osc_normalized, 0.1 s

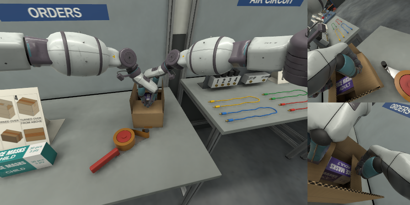R 906 25 163, 22 13 -97, 22 96 18, 0, tips 20 56 152, 30 66 154, 6 61 153. L 749 36 158, 0 11 -99, 1 99 11, 0, tips 21 -53 152, 29 -64 154, 7 -60 152. Base. Head 0 38. Camera 238 0 565, 79 0 -61, 0 -100 0

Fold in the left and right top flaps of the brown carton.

[-0.004, 0.000, -0.025, 0.000, 0.000, 0.000, 1.00, 0.004, 0.008, -0.004, 0.000, 0.000, 0.000, 0.000, 0.000, 0.000, 0.007, -0.002, -0.024, 0.000, 0.000, 0.000, 1.00, 0.000, 0.000, 0.000, 0.000, 0.000, 0.000, 0.000, 0.000, 0.000, 0.000, 0.000, 0.000, 0.000, 0.000]
